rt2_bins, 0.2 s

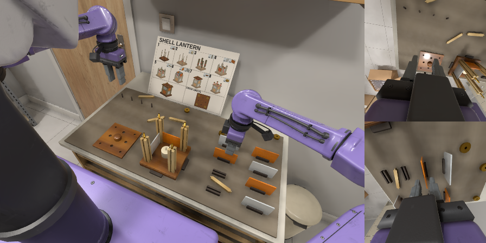R 480 -156 94, 0 0 -100, 100 -1 0, 24. L 519 341 218, 0 0 -100, 0 -100 0, 40. Base. Camera 39 -136 626, 65 26 -71, 40 -92 3

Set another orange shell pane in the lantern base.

0 129 128 115 128 128 128 190 128 128 128 128 128 128 146 128 128 128
